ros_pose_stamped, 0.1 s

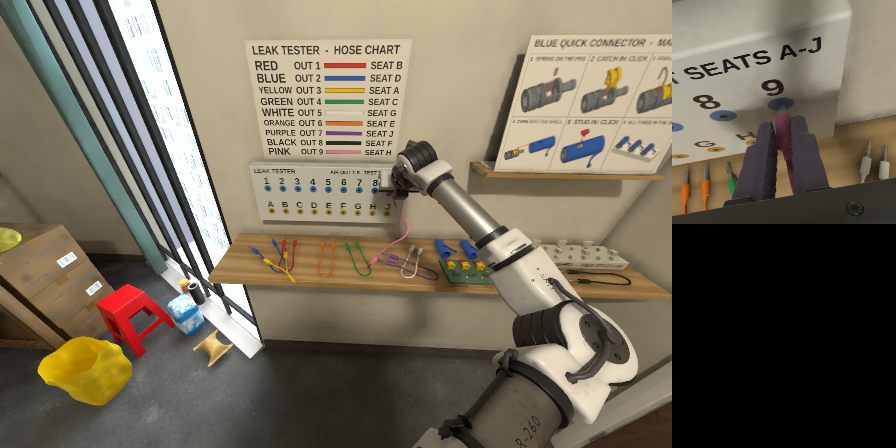R 880 -215 1075, 75 -7 -66, -9 -100 0, 13. Base. Camera 258 -5 1365, 84 -5 -54, -6 -100 0
pose: {position: {x: 0.8799, y: -0.2152, z: 1.0754}, orientation: {x: 0.910, y: -0.043, z: 0.412, w: 0.017}}
gripper: {position: 0.0126}
base: {forward: 0.0000, left: 0.0000, turn_left: 0.000}

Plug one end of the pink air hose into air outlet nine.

pose: {position: {x: 0.8969, y: -0.2166, z: 1.0754}, orientation: {x: 0.909, y: -0.044, z: 0.415, w: 0.018}}
gripper: {position: 0.0001}
base: {forward: 0.0001, left: 0.0000, turn_left: 0.000}
